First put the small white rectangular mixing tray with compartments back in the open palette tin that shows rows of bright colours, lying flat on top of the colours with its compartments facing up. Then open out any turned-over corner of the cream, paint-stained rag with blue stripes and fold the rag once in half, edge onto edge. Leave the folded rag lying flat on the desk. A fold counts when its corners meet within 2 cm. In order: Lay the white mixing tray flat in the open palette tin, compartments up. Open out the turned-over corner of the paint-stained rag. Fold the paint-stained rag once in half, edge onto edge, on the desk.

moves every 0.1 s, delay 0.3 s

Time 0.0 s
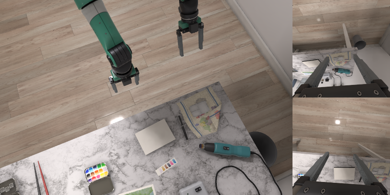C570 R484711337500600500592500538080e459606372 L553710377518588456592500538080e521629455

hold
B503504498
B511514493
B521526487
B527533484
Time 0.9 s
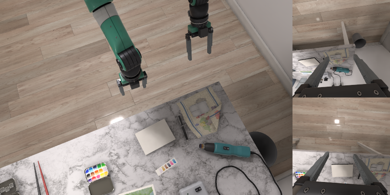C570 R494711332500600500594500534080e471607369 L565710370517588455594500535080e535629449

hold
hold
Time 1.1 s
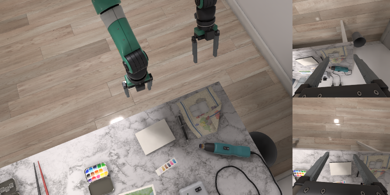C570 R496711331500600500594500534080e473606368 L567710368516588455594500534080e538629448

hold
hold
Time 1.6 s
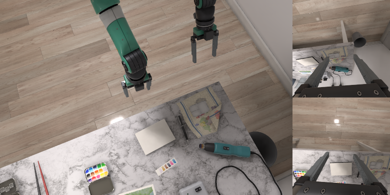C570 R495711331500600500594500534080e472606368 L566710369516588455594500534080e538629448

R542490472479499492480 L527465476486496495484
R559478472478499492500 L533459481488495495500
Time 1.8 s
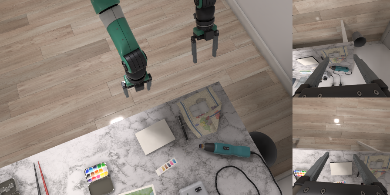C570 R496712328502600494594500534080e472607369 L568708365518584449594500534074e538629448

R566470475477499492488 L536457485490494495493
R568465480477499492500 L536455489490494495500
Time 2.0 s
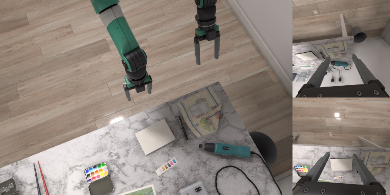C570 R503711324506598483594500534060e472610372 L572702361521580444593500536064e538629448

R568461484477498491490 L537454491490493495492
R566457488477498491500 L537453495490493496500
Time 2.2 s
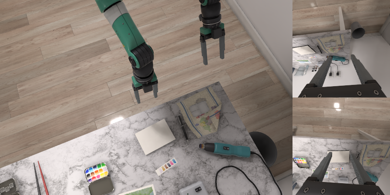C570 R510707321509596474594500534050e475610375 L576697360524577441593500538057e538629448

R565453492478498491490 L537453497491493495492
R562450497478499491500 L537451499491494495500
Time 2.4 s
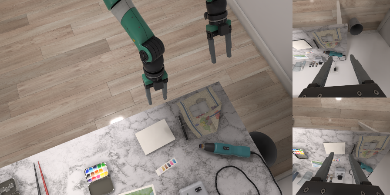C570 R520702318513592463594501535040e478611378 L581690358528574438591500541049e537629449

R560447502477499491490 L536451501491494495492
R557444507477499490500 L535450504490494495500
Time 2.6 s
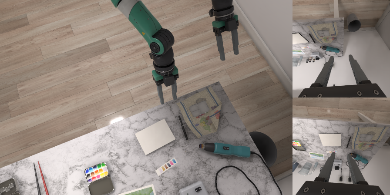C570 R530695317517586453593501536030e480611382 L587683357531570436590500544041e537628449

R553441511477499490496 L533451506490493495497
R549438515478498491500 L532451509491493494500
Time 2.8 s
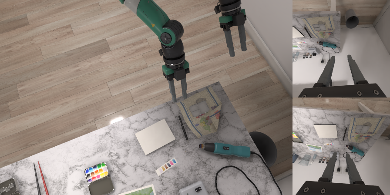C570 R542685317522578441593501536020e482612385 L594674358536565433588500547033e537628449

R545437519478498491500 L530451510491493494500
R540437522479499491500 L528452512492494494500
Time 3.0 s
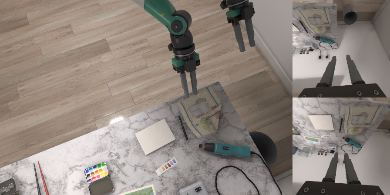C570 R548679318526571434593500537016e484612389 L598668358539562432587501550030e537628449

R534441524480499492500 L525456512492494495500
R523456518485500494500 L518468510
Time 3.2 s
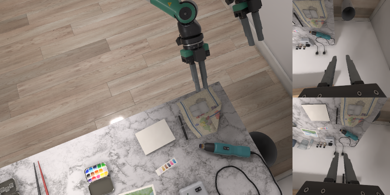C570 R555669320529562427593500538016e485613393 L602661360543557430585500553030e536628449

R512474511
L504492502
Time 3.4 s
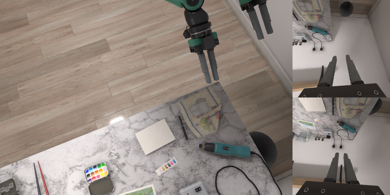C570 R562658325533550420592500538016e486613396 L607652362548552429583500556030e536628449

R501497501
hold
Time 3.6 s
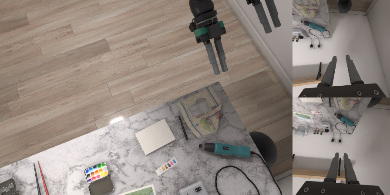C570 R564654327534546418592500538016e487613398 L608650363549551429582500557030e536628449

hold
L500500500
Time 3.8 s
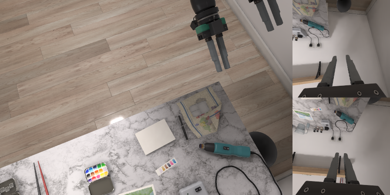C570 R564653327534545417593500538016e487613399 L609649363549551429582500557030e536628449

R500502500 L500502500
R500506500e499506500 L500506500e499506501
R500511500e499512500 L500511500e499511501
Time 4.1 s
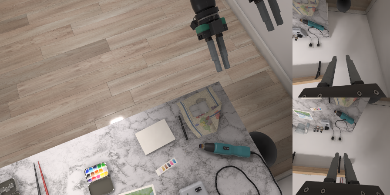C570 R564653327534545417593500538016e487613399 L609649363549550429582500557030e536628449

R500516500e499519500 L500517500e499518501
R500521500e499523500 L500521500e499523501
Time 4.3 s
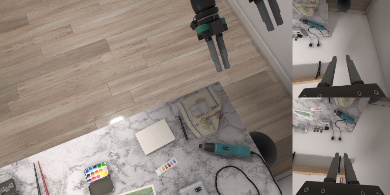C570 R564654327534545417593500538016e487613399 L609650363549550429582500557030e536629449

R500527500e499527500 L500526500e499526501
R500532500e500529500 L500531500e499529501
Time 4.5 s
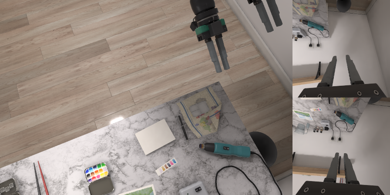C570 R564656327534545417593500538016e487616399 L609652363549550429582500557030e536631449

R500537500e501530499 L500536500e499530501
R500536500e501530499 L500537500e499531501
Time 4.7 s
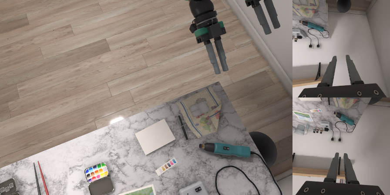C570 R564659327534545417593500538016e487620399 L609655363549550429582500557030e536635449

R500534500e500530500 L500535500e499531501
R500531500e499531500 L500532500e499530501
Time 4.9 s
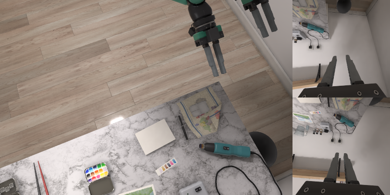C570 R564666327534545417593500538016e487624399 L609662363549550429582500557030e536639449

R500530500e499531500 L500530500e499530501
R500530500e499531500 L500530500e499530501
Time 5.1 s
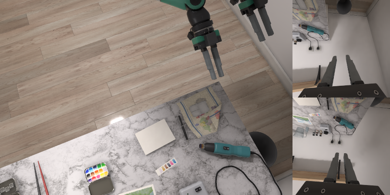C570 R564671327534545417593500538016e487629398 L609667363549550429582500557030e536644449

R500531500e500531500 L500531500e499530501
R500530500e499531500 L500530500e499530501
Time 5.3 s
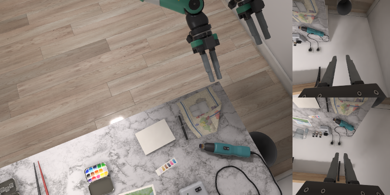C570 R564676327534545417593500538016e487633398 L609672363549550429582500557030e536648449

R500531500e500530500 L500531500e499530501
R500530500e499530500 L500529500e499530501
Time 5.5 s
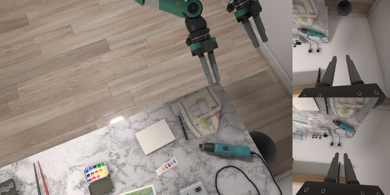C570 R564679327534545417593500538016e487638398 L609675363549550429582500557030e536653449

R500530500e499530500 L500529500e500530500
R500530500e500530500 L500530500e499530501
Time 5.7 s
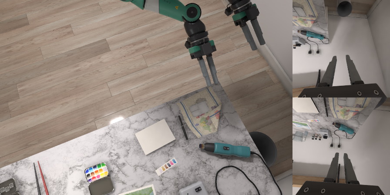C570 R564685327534545417593500538016e487642398 L609681363549550429582500557030e536658450

R500530500e499530500 L500530500e500530500
R500529500e499530500 L500529500e500530500
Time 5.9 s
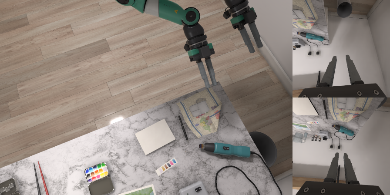C570 R564689327534545417593500538016e487647398 L609685363549550429582500557030e536662450

R500530500e500530500 L500530500e499530501
R500529500e499530500 L500529500e500530500
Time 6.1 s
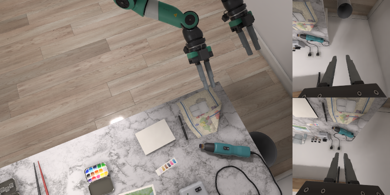C570 R564694327534545417593500538016e487651398 L609690363549550429582500557030e536667449

R500530500e500530500 L500530500e499530501
R500530500e500530500 L500531500e499530501
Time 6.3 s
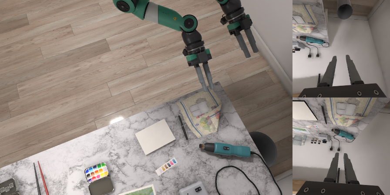C570 R564698327534545417593500538016e487656398 L609694363549550429582500557030e536671449

R500530500e499530500 L500529500e500530500
R500530500e499530500 L500529500e500530500
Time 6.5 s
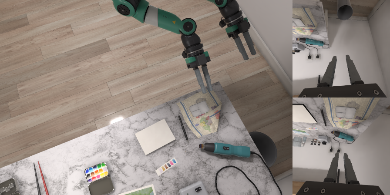C570 R564702327534545417593500538016e487660398 L609698363549550429582500557030e536676450

R500530500e500530500 L500530500e500530500
R500530500e500530500 L500530500e500530500
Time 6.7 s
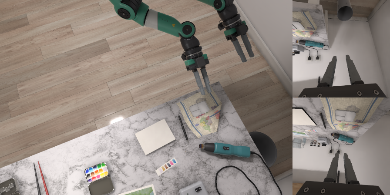C570 R564707327534545417593500538016e487665398 L609703363549550429582500557030e536680450

R500530500e500530500 L500530500e499530501
R501529500e500530500 L500529500e500530500
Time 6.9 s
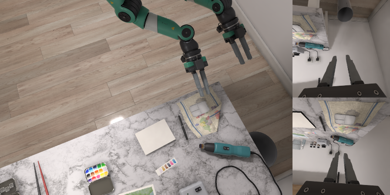C570 R564712327534545417593500538016e487669398 L609708363549550429582500557030e536685449

R501529500e499531500 L500529500e500530500
R500531500e499531500 L500531500e500531500
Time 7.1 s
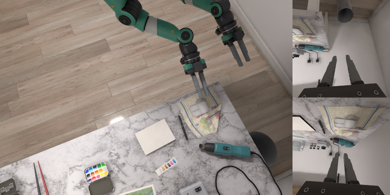C570 R564717327534545417593500538016e487674398 L609713363549550429582500557030e536689450

R500530500e499531500 L500530500e500531500
R500528500e498532500 L500528500e500531500
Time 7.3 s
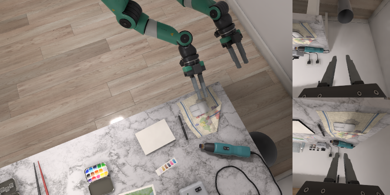C570 R564721327534545417593500538016e488678398 L609717363549550429582500557030e536694450

R500524500e498531500 L500524500e500530500
R500519500e498525500 L500519500e500524500
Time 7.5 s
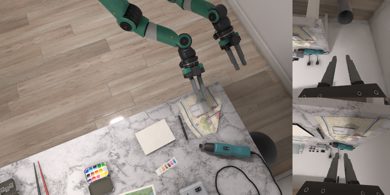C570 R564725327534545417593500538016e487683398 L609721363549550429582500557030e536698450

R500513500e498517500 L500513500e500516500
hold
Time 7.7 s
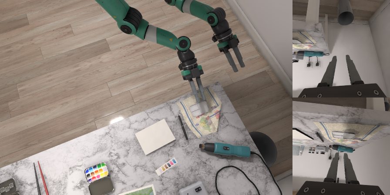C570 R564729327534545417593500538016e487688399 L609725363549550429582500557030e536703449

hold
hold
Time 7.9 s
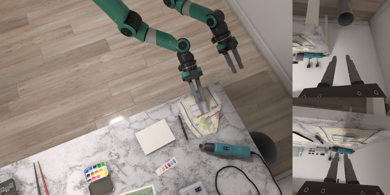C570 R564731327534545417593500538016e487691399 L609727363549550429582500557030e536706449

hold
R502515497505499502500
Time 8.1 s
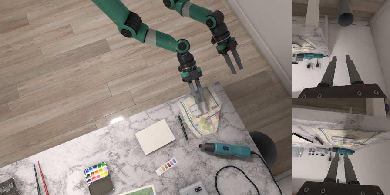C570 R564732327534545417593500538016e487692399 L609728363549550429582500557030e536707449

R503529495510499504500
R504536494511499505500
R503534495510500504500
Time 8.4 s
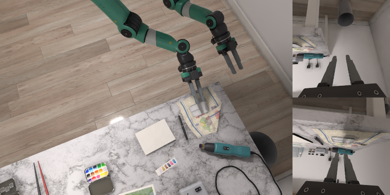C570 R564732327534545417592500538016e487692398 L609728363549550429582500557030e536707449

R502527498507500503500
R500520499505500502500
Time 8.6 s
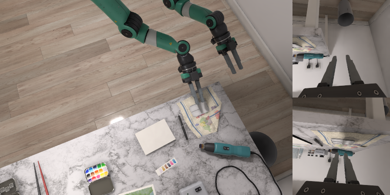C570 R565738326533551421592500539016e490689396 L609728363549550429582500557030e536707449

hold
R500506500
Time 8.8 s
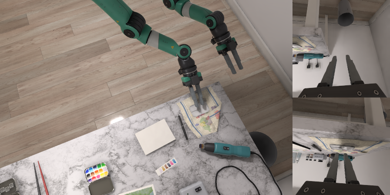C570 R565743325532555423592500538016e493686394 L609728363549550429582500557030e536707449

hold
hold
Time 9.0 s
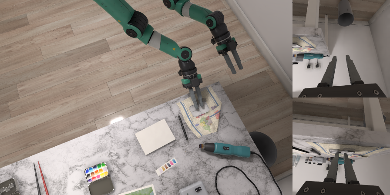C570 R565745325532557424592500539016e494685394 L609728363549550429582500557030e536707449

hold
hold
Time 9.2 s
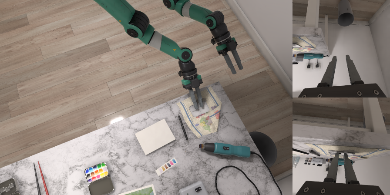C570 R565745325532557424592500539016e495684393 L609728363549550429582500557030e536707449

hold
hold
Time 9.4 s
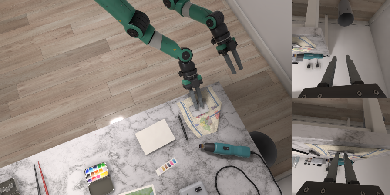C570 R565745325532557424592500539016e495684393 L609728363549550429582500557030e536707449

hold
R498503501501500500497
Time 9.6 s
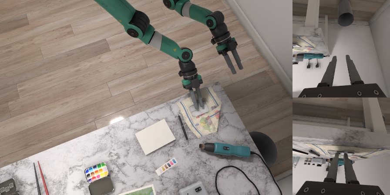C570 R565745325532557424592500539016e495684393 L609728363549550429582500557030e536707449

R498502501
hold
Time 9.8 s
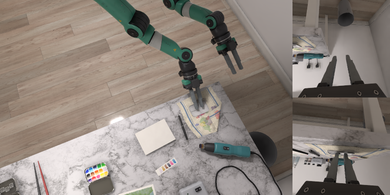C570 R566745325532557424592500539016e495684393 L609728363549550429582500557030e536707449

hold
R499502501500500501497
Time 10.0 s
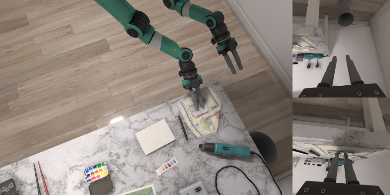C570 R565745325532557424592500539016e494685393 L609728363549550429582500557030e536707449

hold
R499502501500500501497
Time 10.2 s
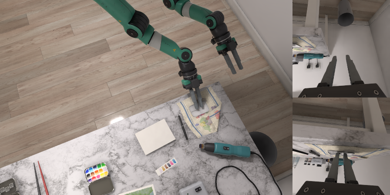C570 R565745325532557425592500539013e494685393 L609728363549550429582500557030e536707449

hold
R500502501501500500497
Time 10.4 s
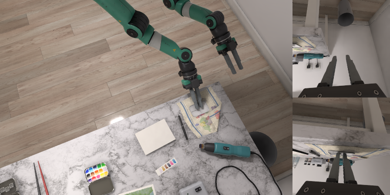C570 R565745325532557424592500539004e494685393 L609728363549550429582500557030e536707449

hold
hold
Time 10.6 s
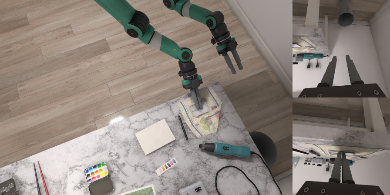C570 R565745325532557424592500539003e494685393 L609728363549550429582500557030e536707449

hold
hold
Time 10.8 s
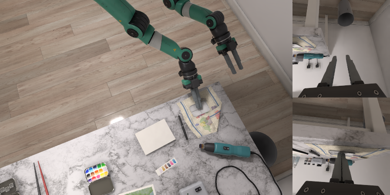C570 R566745325532557424592500539000e495684393 L609728363549550429582500557030e536707449

R498495500499500500500
R497487499497500499500
R493475496495500498500
R487467492493500497500
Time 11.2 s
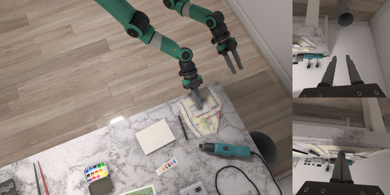C570 R566745325532557425592500539000e494685393 L609728363549550429582500557030e536707449

R475469485492500497500
R463476478492500497500
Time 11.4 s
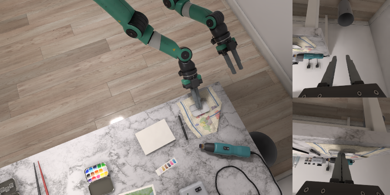C570 R565741324533555423592500539000e492687394 L609728363549550429582500557030e536707449

R451485470
R443491464497500499500
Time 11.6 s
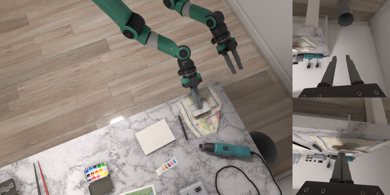C570 R563737323534552422592500539000e488691395 L609728363549550429582500557030e536707449

R437495461500501500500
R435497460
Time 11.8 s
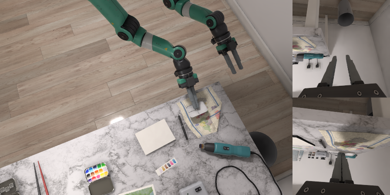C570 R554734318534549420592500539000e481695396 L609728363549550429582500557030e536707449

R435498460501501501500
R435498460501501501500
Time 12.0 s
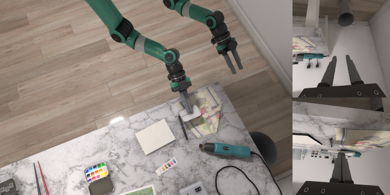C570 R547733313534549420592500539000e474699395 L609728363549550429582500557030e536707449

R435498460501501501500
R435498460502501501500
